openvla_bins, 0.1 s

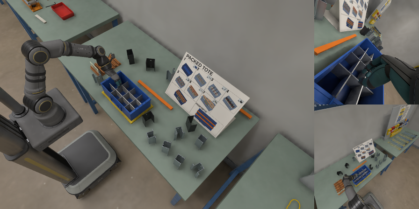R -238 -123 1173, 6 57 82, 65 60 -47, 13, tips 13 26 104, 18 52 105, 3 51 105. Base. Camera 1031, 0 -52 -85

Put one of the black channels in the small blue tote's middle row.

128 124 122 128 128 128 39 128 128 128 128 128 128 128 128 128 128 128 128
